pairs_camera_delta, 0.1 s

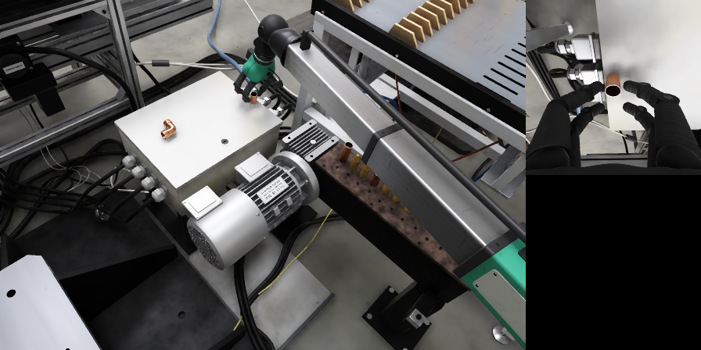R -38 -256 1102, -26 42 87, -73 51 -46, 28, tips 18 -22 146, 18 22 146, -18 22 146, -18 -22 146. Camera 759, 9 -60 -80

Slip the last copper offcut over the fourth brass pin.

grip=-14 thumb thumb_x=+0 thumb_y=+9 thumb_z=-3 index index_x=+0 index_y=-11 index_z=-3 middle middle_x=+0 middle_y=-10 middle_z=-3 ring ring_x=+0 ring_y=+10 ring_z=-3
